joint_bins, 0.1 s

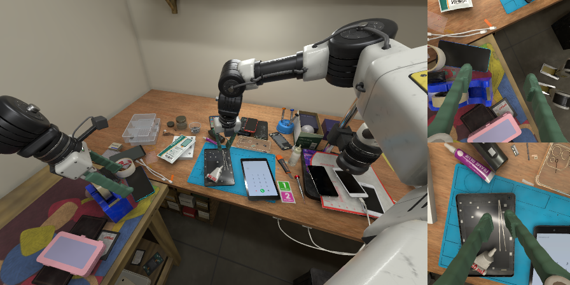R joints -43 146 62 87 -66 2 -21, 683 -328 816, 17 -5 -98, -29 -96 0, 20. L joints 132 27 -89 99 -71 10 -95, 601 70 928, 6 -37 -93, -98 -18 0, 89. Torso joints 326. Camera 225 -38 1323, 66 -34 -67, -46 -89 0

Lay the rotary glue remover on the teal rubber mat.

126 127 131 125 131 123 113 86 128 128 128 128 128 128 128 184 128
